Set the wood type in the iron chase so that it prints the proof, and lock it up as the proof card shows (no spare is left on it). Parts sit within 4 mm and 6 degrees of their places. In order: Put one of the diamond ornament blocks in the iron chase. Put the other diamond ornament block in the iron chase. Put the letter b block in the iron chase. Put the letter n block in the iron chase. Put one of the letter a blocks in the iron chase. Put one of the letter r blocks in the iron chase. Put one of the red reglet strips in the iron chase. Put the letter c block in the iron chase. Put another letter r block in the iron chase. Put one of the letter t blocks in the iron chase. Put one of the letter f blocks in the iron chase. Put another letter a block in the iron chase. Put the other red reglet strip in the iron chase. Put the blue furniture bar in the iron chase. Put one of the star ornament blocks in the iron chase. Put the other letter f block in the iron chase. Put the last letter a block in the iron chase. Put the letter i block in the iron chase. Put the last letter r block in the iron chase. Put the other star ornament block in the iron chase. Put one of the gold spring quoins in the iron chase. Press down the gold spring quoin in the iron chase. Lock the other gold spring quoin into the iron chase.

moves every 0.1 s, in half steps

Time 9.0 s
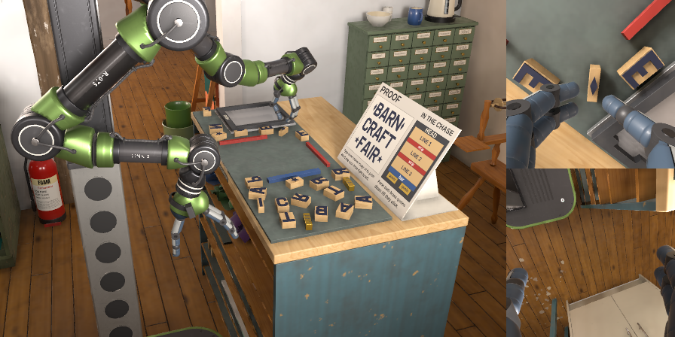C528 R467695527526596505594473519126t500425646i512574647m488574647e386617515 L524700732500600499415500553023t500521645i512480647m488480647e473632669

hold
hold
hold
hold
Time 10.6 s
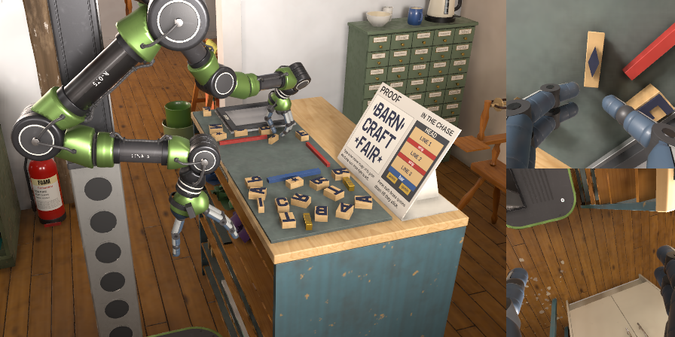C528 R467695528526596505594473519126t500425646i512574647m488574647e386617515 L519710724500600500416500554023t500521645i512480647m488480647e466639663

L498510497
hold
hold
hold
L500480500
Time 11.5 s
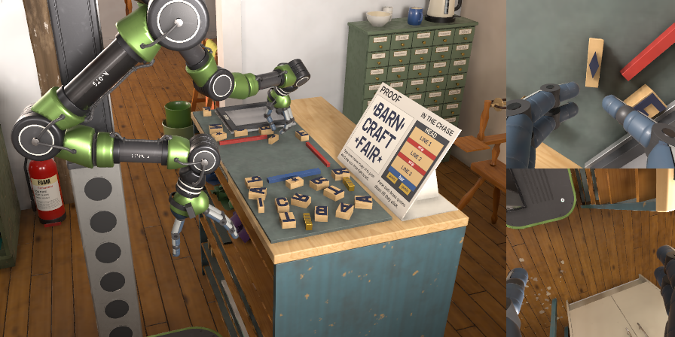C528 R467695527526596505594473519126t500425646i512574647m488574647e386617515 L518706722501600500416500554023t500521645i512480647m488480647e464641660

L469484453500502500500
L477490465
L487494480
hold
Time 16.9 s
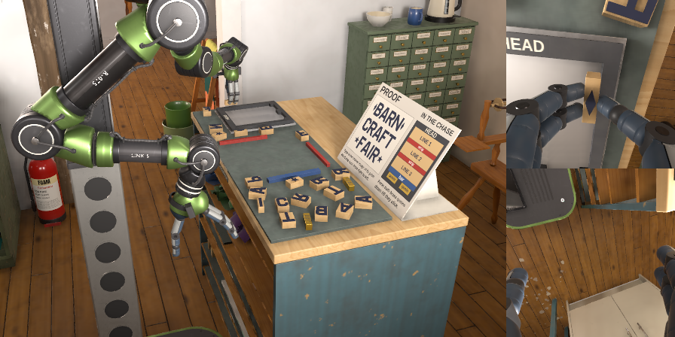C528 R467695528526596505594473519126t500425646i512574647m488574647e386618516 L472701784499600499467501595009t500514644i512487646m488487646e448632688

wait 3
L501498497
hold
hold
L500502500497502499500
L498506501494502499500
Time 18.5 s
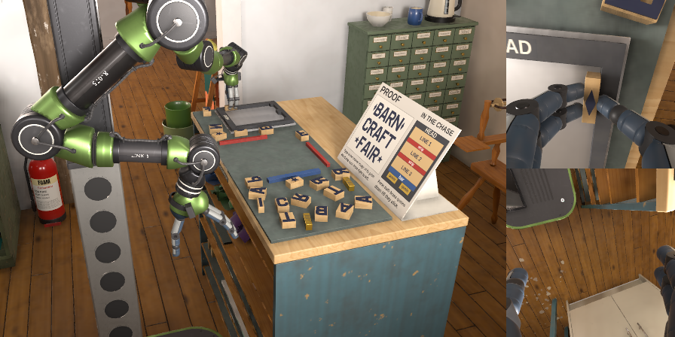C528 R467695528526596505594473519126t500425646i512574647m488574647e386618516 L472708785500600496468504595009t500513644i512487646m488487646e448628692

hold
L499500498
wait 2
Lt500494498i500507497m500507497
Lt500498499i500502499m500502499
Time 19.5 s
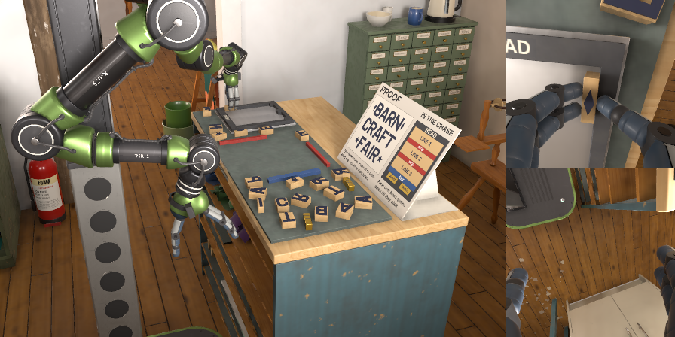C528 R467695527526596505594473519126t500425646i512574647m488574647e386617515 L472708785500600496468504595014t500515644i512484647m488484647e448628692

Li500499500
Lt500503501
hold
L499490498
L499480498
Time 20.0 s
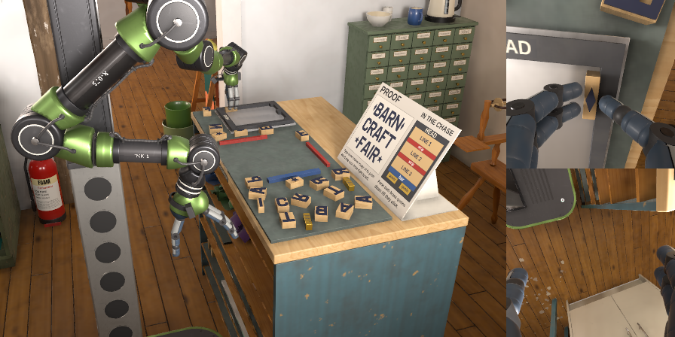C528 R467695528526596505594473519126t500425646i512574647m488574647e386618516 L472707785500600496468504595018t500518644i512483647m488483647e448628692

L499462498i500499500m500499500
L499448496
L501448487t500500501
L503456476
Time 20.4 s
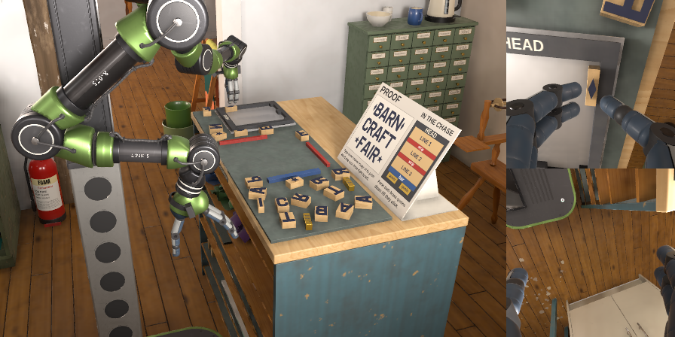C528 R467695528526596505594473519126t500425646i512574647m488574647e386618516 L472700784500600496468504595019t500518645i512482647m488482647e448631690

L507468452t500500501
L514474431503502501500
L522484399t500501500
L530490375503504501500
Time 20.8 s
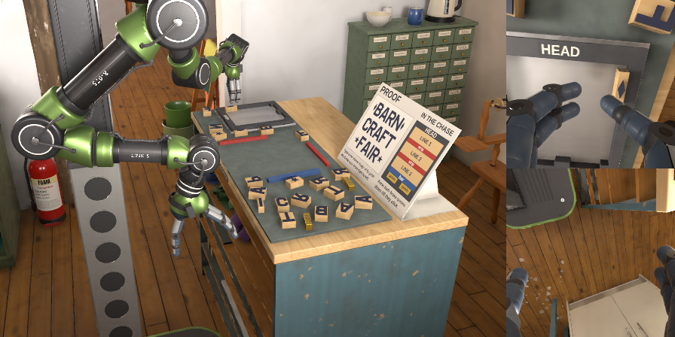C528 R467695528526596505594473519126t500425646i512574647m488574647e386618516 L475696772500600498469502595020t500519646i512482647m488482647e446639679

L535494360
L537494356503502501500
L537496356503502501500
L535502360
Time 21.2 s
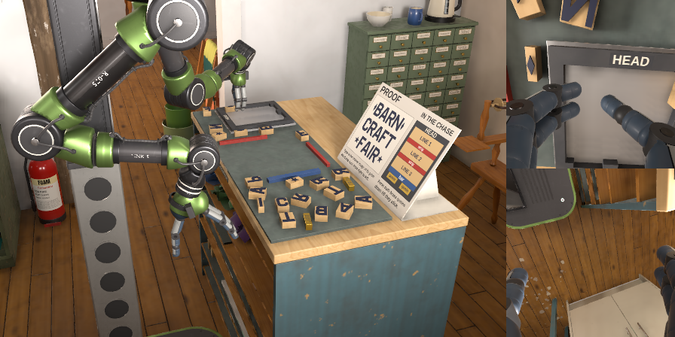C528 R467695527526596505594473519126t500425646i512574647m488574647e386618515 L481695748500600500470500596020t500519646i512482647m488482647e443648660

L528510376500502500500
L524518398500502500500
L517526427
L511530452
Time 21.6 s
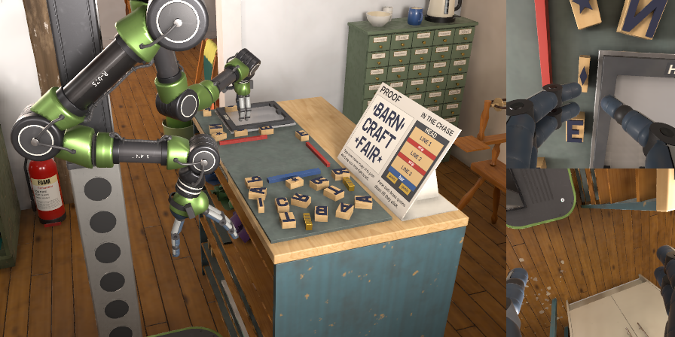C528 R467695527527596505594473519126t500425646i512574647m488574647e386617515 L485698732500600501471499596020t500519646i512482647m488482647e438652647

L506522472
hold
L499504496
L499500498500502500500
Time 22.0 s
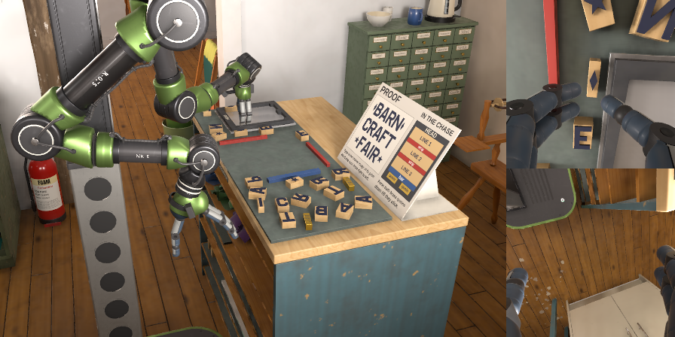C528 R467695527526596505594473519126t500425646i512574647m488574647e386617515 L486701730500600500471500596020t500519646i512482647m488482647e437653645

hold
hold
hold
L493504497
L488512496498498501500
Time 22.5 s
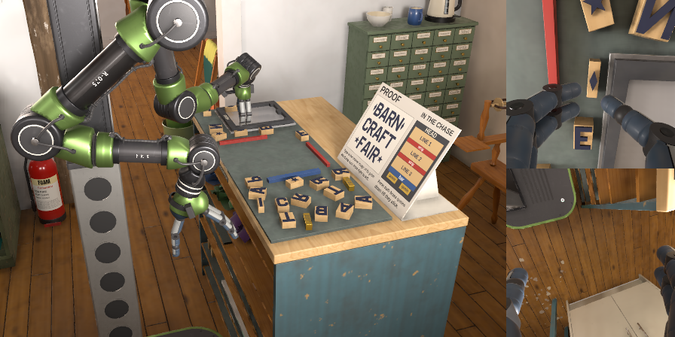C528 R467695527527596505594473519126t500425646i512574647m488574647e386617515 L485701729500600500472500596020t500519646i512482647m488482647e437653645

L489524498
L493534500
L498540501
L500540500
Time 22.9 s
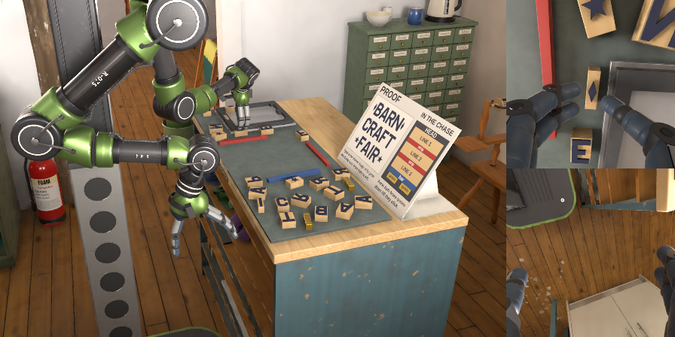C528 R467695527527596505594473519126t500425646i512574647m488574647e386617515 L484706729499600499471501596020t500519646i512482647m488482647e436653645

L500530500
L499520498
L499510496
L500506493
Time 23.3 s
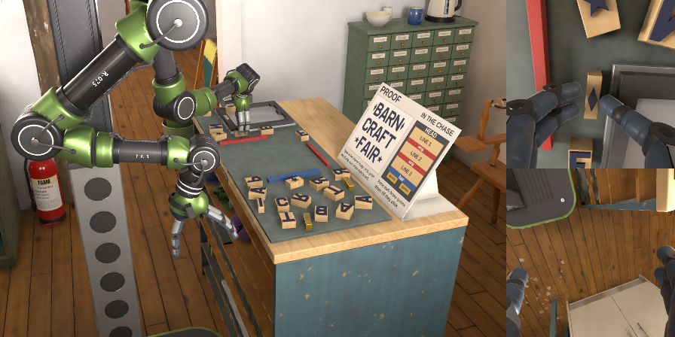C528 R467695527526596505594473519126t500425646i512574647m488574647e386617515 L484710729499600500471500596019t500518645i512482647m488482647e436653645

L502502492
L502502492
hold
hold
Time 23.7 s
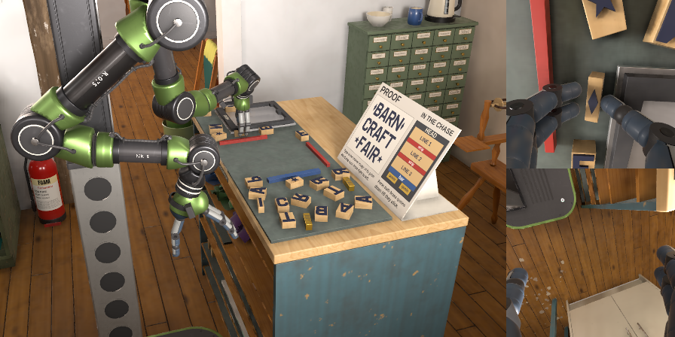C528 R467695527527596505594473519126t500425646i512574647m488574647e386617515 L484711728499600499471500596020t500519646i512482647m488482647e436653644

hold
L500502500
L499504503
L499504503
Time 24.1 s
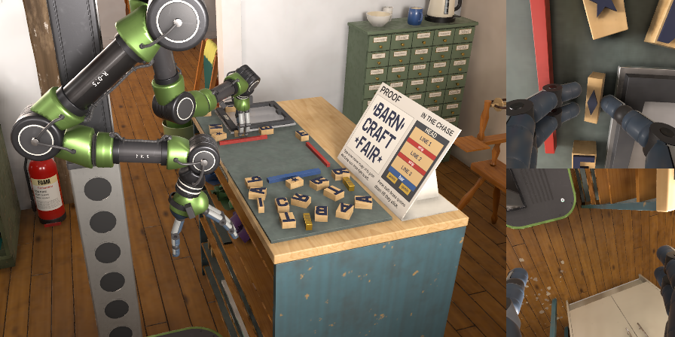C528 R467695527527596505594473519126t500425646i512574647m488574647e386617515 L484711728499600499471500596020t500519645i512482647m488482647e436653644

hold
hold
Lt500497501i500505500m500505500
Lt500496501
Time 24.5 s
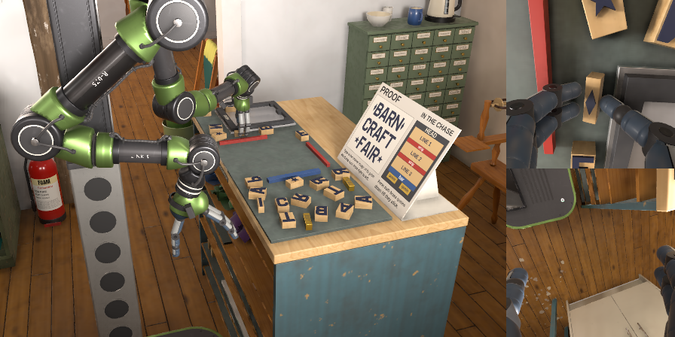C528 R467695527527596505594473519126t500425646i512574647m488574647e386617515 L484711728499600500471500596019t500518645i512482647m488482647e436653644

Lt500495500i500506500m500506500
Lt500494500i500506500m500506500
Lt500497499i500502499m500502499
L499490498t500493497i500505498m500504498
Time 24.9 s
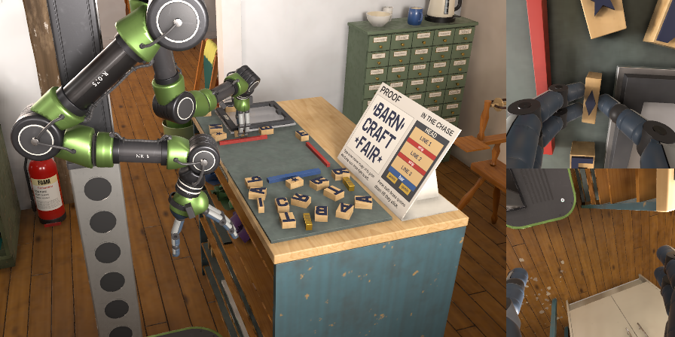C528 R467695527527596505594473519126t500425646i512574647m488574647e386617515 L484712729499600499471500596011t500515647i512487648m488487648e436653644

L499480498t500489494i500507496m500507496
L499462498t500488494i500509496m500509496
L500450500t500489495
L501450509t500490496
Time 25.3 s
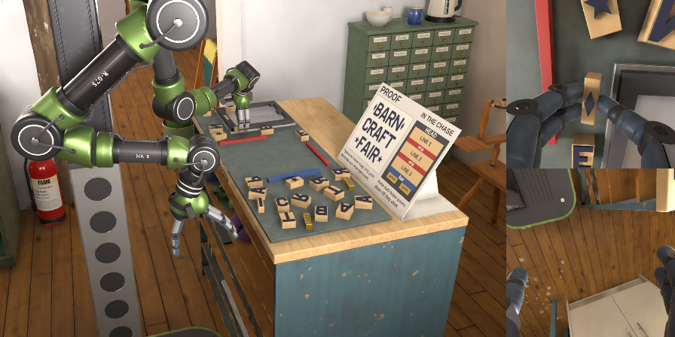C528 R467695527526596505594473519126t500425646i512574647m488574647e386617515 L484708729500600499471500596009t500513645i512487647m488487646e436653644

L500456519500498500500
L501470538500496500500
L503480555500492500500
L505490569500492500500
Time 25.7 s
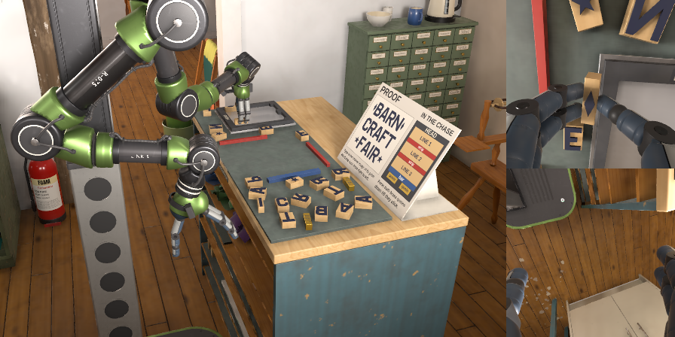C528 R467695527527596505594473519126t500425646i512574647m488574647e386617515 L484701734500600499469500595009t500513645i512487647m488487646e439652649

L504494572500492500500
L502502558500492500500
L502506539
L500506519
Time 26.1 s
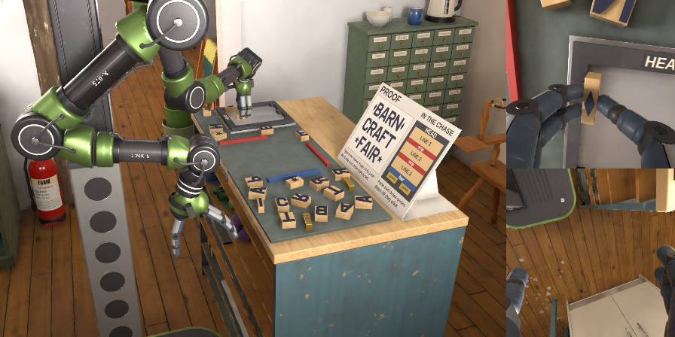C528 R467695528526596505594473519126t500425646i512574647m488574647e386617515 L485701745500600499465501594009t500513645i512487647m488487646e443649657

hold
hold
L499498498502500499500
hold
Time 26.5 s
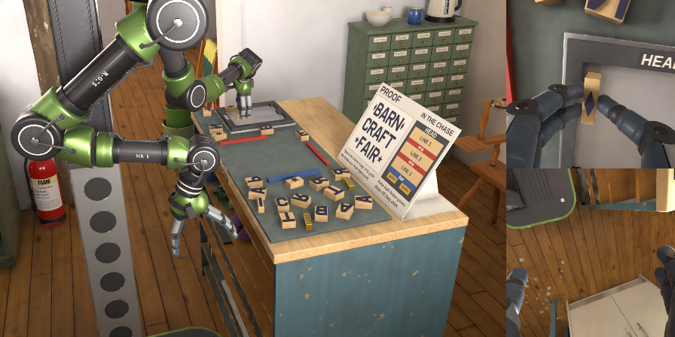C528 R467695527526596505594473519126t500425646i512574647m488574647e386617515 L485701746500600499465501594009t500513645i512487647m488487646e444649658

hold
L502504496497500499500
L503510493493500500500
L501518494
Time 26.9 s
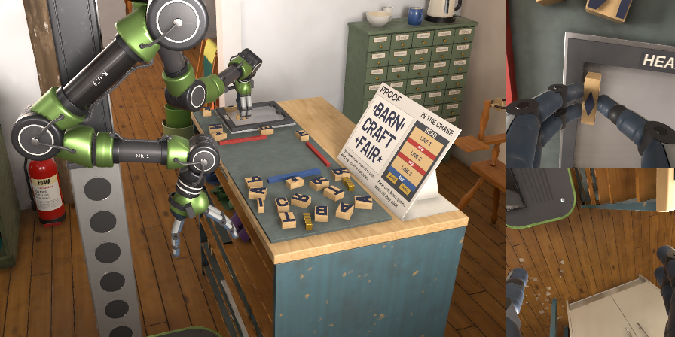C528 R467695527527596505594473519126t500425646i512574647m488574647e386617515 L485702746500600498465502593009t500513645i512487647m488487646e444649658

L501524497
L499526498
L501522497
L501518494
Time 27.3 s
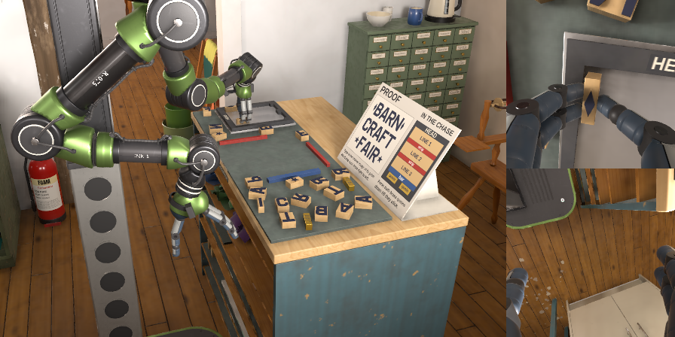C528 R467695527526596505594473519126t500425646i512574647m488574647e386617515 L485706745500600496465504593009t500513645i512487647m488487646e444649659

L502516492
hold
hold
hold
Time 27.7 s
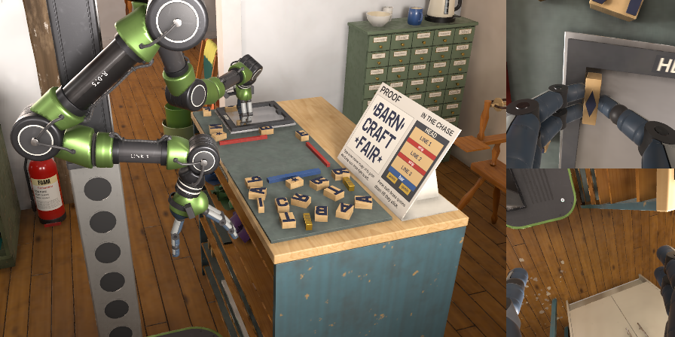C528 R467695527527596505594473519126t500425646i512574647m488574647e386617515 L486708745500600497465503593009t500514645i512488646m488488646e444649658

hold
L500500500500500500500
hold
hold
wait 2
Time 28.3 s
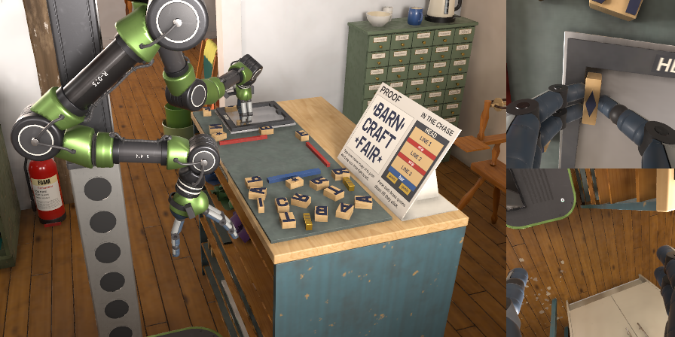C528 R467695527527596505594473519126t500425646i512574647m488574647e386618515 L486708745500600497465503593009t500514645i512488646m488488646e444649658

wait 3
Lt500492497i500505498m500505498
Lt500498500i500502500m500502500
Lt500501500i500499500m500499500
Lt500502500i500498500m500498500
L501500497t500503499i500496500m500496500
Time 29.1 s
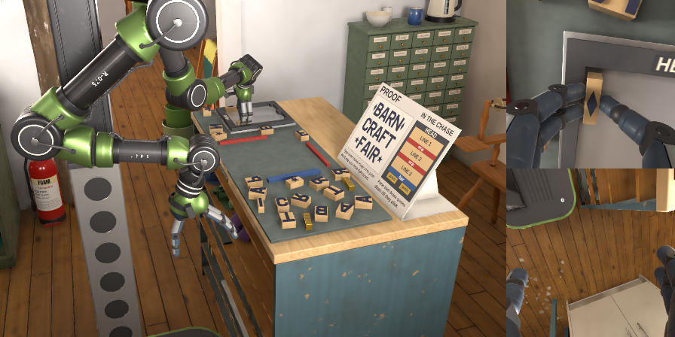C528 R467695527527596505594473519126t500425646i512574647m488574647e386617515 L486708745500600497465503593012t500517646i512487646m488487646e444649659

hold
hold
Li500497500m500497500
L499498498
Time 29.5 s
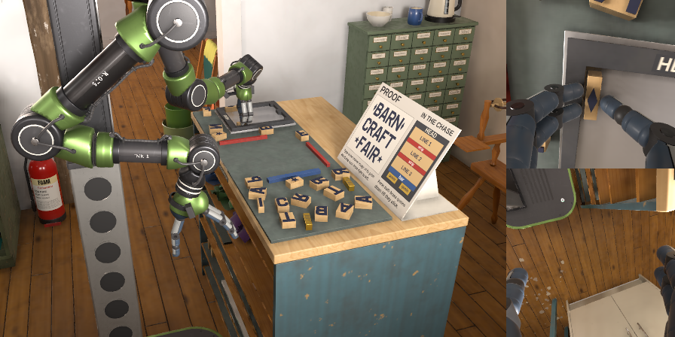C528 R467695527526596505594473519126t500425646i512574647m488574647e386617515 L486708745500600496465503593018t500518645i512484646m488484646e444649658

L499492496
L498482494
L498466494500502500500m500500501
L497456492500500500500i500500501
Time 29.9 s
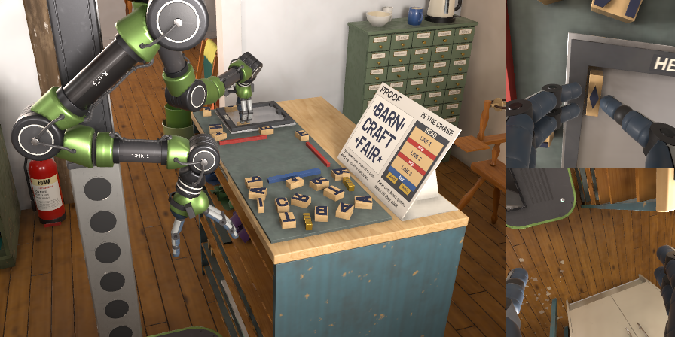C528 R467695527526596505594473519126t500425646i512574647m488574647e386617515 L486704744500600497465503594019t500519645i512483646m488482646e444649658

L501454487505496497500
L505460475510490493500
L514464455515480490500
L521466434518470488500m500499500
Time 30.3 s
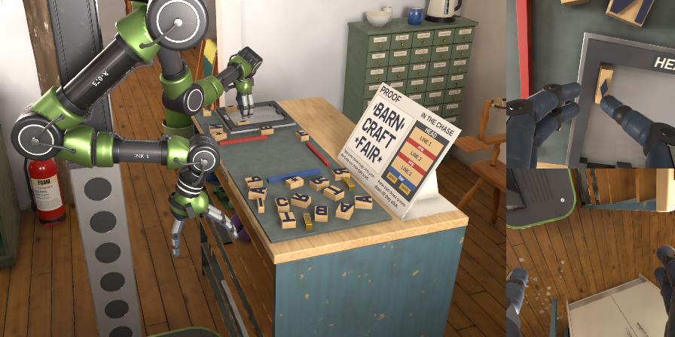C528 R467695527526596505594473519126t500425646i512574647m488574647e386617515 L487698740504600503458499591019t500519645i512483647m488483647e442650654

L531466408518456483500i500499500
L539468388516446477500
L545468375515442471500
L546470369511440466500
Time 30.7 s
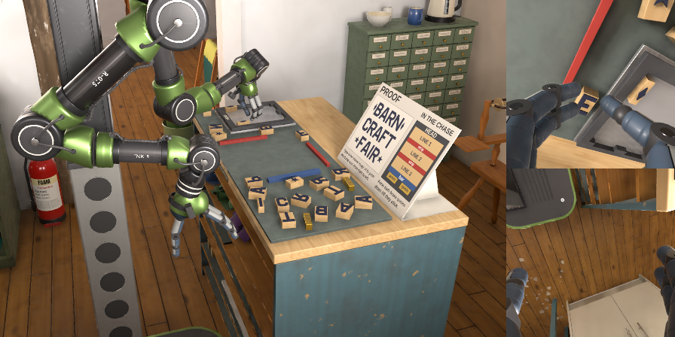C528 R467695527526596505594473519126t500425646i512574647m488574647e386617515 L494692721515598516432498574020t500519645i512482647m488482647e437653642

L543474369508440461500
L541480370502442456500
L541484373497444452500
L542488374490446449500
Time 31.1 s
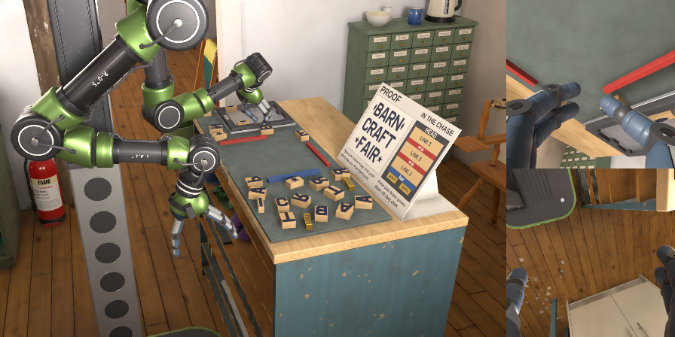C528 R467695527526596505594473519126t500425646i512574647m488574647e386618515 L501689702530592526415514551020t500519645i512482647m488482647e429654633

L543488373483448444500
L545490372475450444500
L545492372468454447500
L545494372459456453500
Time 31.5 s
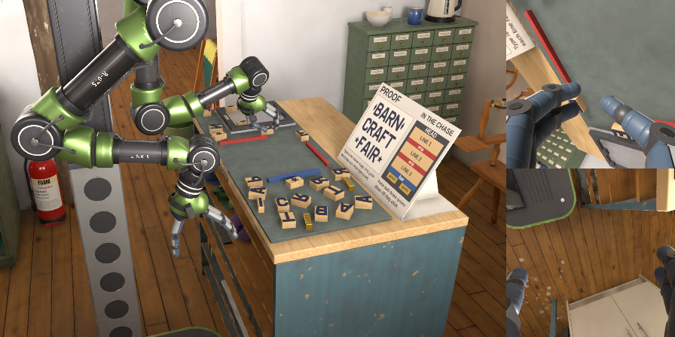C528 R467695527527596505594473519126t500425646i512574647m488574647e386618515 L509687681550582528413546521020t500519645i512482647m488482647e420654629

L545496372449458459500
L545498372444460465500
L551500373438460471500
L553500374435462481500
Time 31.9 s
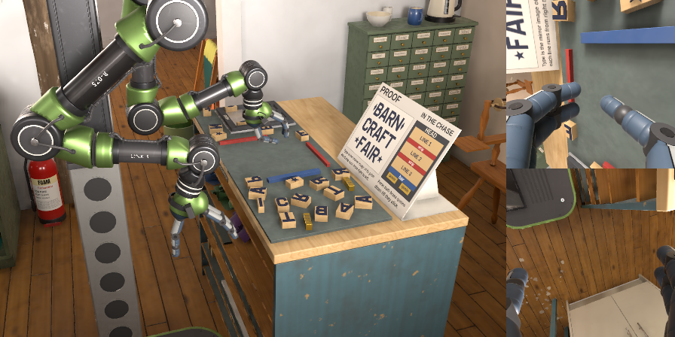C528 R467695527527596505594473519126t500425646i512574647m488574647e386617515 L518686656562576518427565478020t500519645i512482647m488482647e416654628

L553502374433460493500
L553504374432460506500
L553508374436456518500
L555510376441454527500
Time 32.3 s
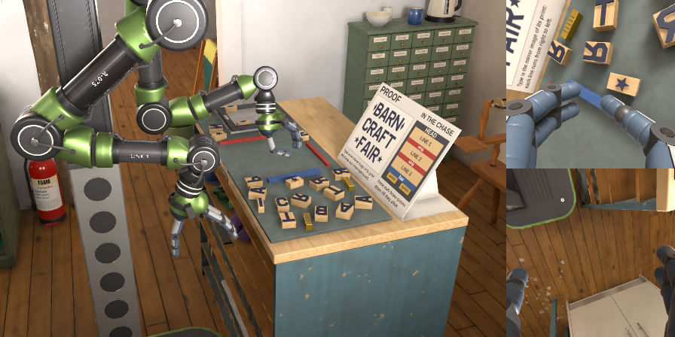C528 R467695527527596505594473519126t500425646i512574647m488574647e386617515 L525687638558581505434550444020t500519645i512482647m488482647e423654631

L553514374447452532500
L552518372452450536500
L550522372460448538500
L551526371466444539500
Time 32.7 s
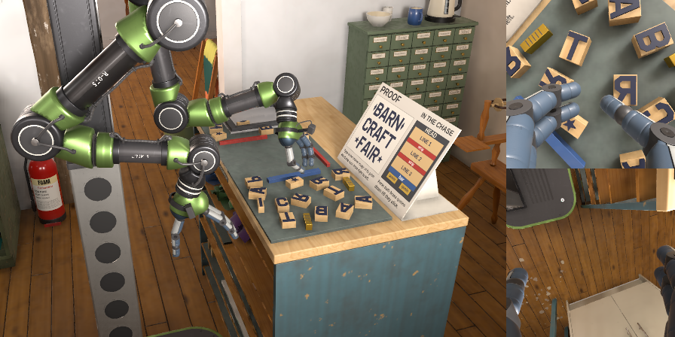C528 R467695527526596505594473519126t500425646i512574647m488574647e386617515 L535691614538593496452516414020t500519645i512482647m488482647e436654631

L553528369473442539500
L552530372480442539500
L544532385488448537500
L536532405497456535500
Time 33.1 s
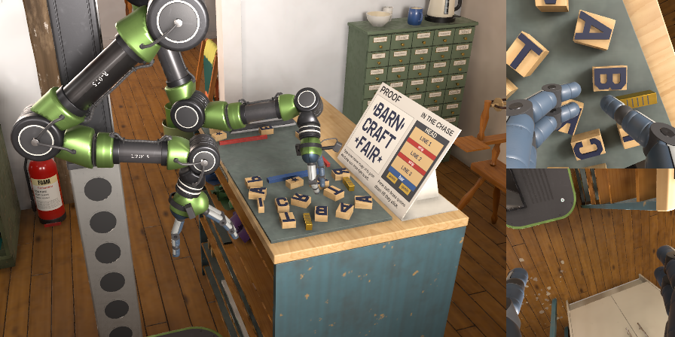C528 R467696527526596505594473519126t500425646i512574647m488574647e386617515 L542697593517599496481499402020t500519645i512482647m488482647e450651627

L525534433503468534500
L519530459505480530500
L510520479503490519500
hold
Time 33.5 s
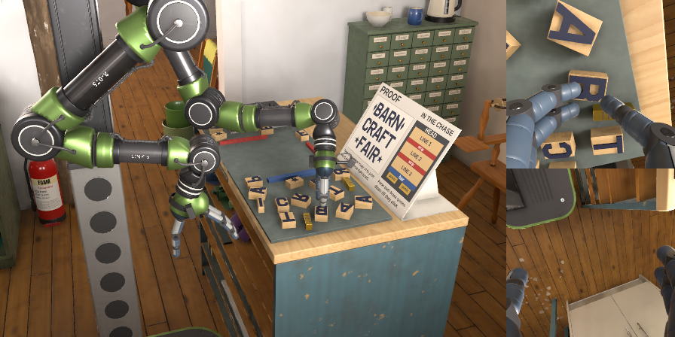C528 R467696527526596506594473519126t500425646i512574647m488574647e386617515 L545701586501600500492500400020t500519645i512482647m488482647e461647623

L499502498501498502500
hold
hold
L500500500500500500500
